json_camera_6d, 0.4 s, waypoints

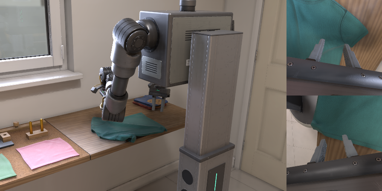R 81 75 1721, -10 99 11, -88 -14 44, 41. L -201 73 1678, -9 90 43, -46 -42 79, 48. Base. Camera 697, 3 -95 -31
{"right": {"position": [0.081, 0.075, 1.721], "rotation": [-0.455, 0.054, -0.889, -0.885, -0.141, 0.444], "gripper": 0.041}, "left": {"position": [-0.201, 0.073, 1.678], "rotation": [-0.886, 0.124, -0.447, -0.455, -0.418, 0.786], "gripper": 0.048}, "base": [0.000, 0.000, 0.000]}

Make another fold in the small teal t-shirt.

{"right": {"position": [0.046, 0.053, 1.784], "rotation": [-0.636, 0.078, -0.768, -0.763, -0.213, 0.611], "gripper": 0.041}, "left": {"position": [-0.221, 0.057, 1.717], "rotation": [-0.907, 0.107, -0.407, -0.413, -0.413, 0.812], "gripper": 0.045}, "base": [0.000, 0.000, 0.000]}
